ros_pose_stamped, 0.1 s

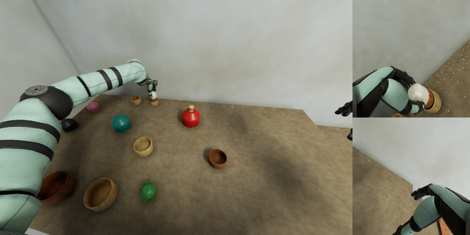R 478 -355 200, 0 1 -100, 93 -38 0, 81, tips 13 -10 103, 18 89 104, 3 89 105. L 726 286 73, 3 2 -100, -100 -8 -3, 33, tips 13 -14 105, 20 -60 105, 5 -59 105. Base. Head 12 32. Camera 192 18 437, 69 18 -70, 20 -98 -4
right_pose: {position: {x: 0.4777, y: -0.3547, z: 0.2002}, orientation: {x: -0.829, y: -0.559, z: -0.002, w: 0.003}}
right_gripper: {position: 0.0806}
right_thumb: {thumb_x: 0.0126, thumb_y: -0.0103, thumb_z: 0.1033}
right_index: {index_x: 0.0178, index_y: 0.0890, index_z: 0.1043}
right_middle: {middle_x: 0.0034, middle_y: 0.0895, middle_z: 0.1053}
left_pose: {position: {x: 0.7260, y: 0.2861, z: 0.0730}, orientation: {x: -0.736, y: 0.677, z: -0.005, w: 0.016}}
left_gripper: {position: 0.0332}
left_thumb: {thumb_x: 0.0132, thumb_y: -0.0138, thumb_z: 0.1045}
left_index: {index_x: 0.0200, index_y: -0.0602, index_z: 0.1054}
left_middle: {middle_x: 0.0049, middle_y: -0.0590, middle_z: 0.1054}
base: {forward: 0.0000, left: 0.0000, turn_left: 0.000}
head: {pan: 0.210, tilt: 0.563}

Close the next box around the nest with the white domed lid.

right_pose: {position: {x: 0.4775, y: -0.3545, z: 0.2004}, orientation: {x: -0.829, y: -0.559, z: -0.002, w: 0.003}}
right_thumb: {thumb_x: 0.0126, thumb_y: -0.0102, thumb_z: 0.1033}
left_pose: {position: {x: 0.7260, y: 0.2876, z: 0.0594}, orientation: {x: -0.735, y: 0.677, z: -0.004, w: 0.018}}
left_gripper: {position: 0.0178}
left_thumb: {thumb_x: 0.0141, thumb_y: -0.0302, thumb_z: 0.1016}
left_index: {index_x: 0.0190, index_y: -0.0506, index_z: 0.1033}
left_middle: {middle_x: 0.0052, middle_y: -0.0514, middle_z: 0.1032}
base: {forward: 0.0000, left: -0.0001, turn_left: 0.000}
head: {pan: 0.212, tilt: 0.564}
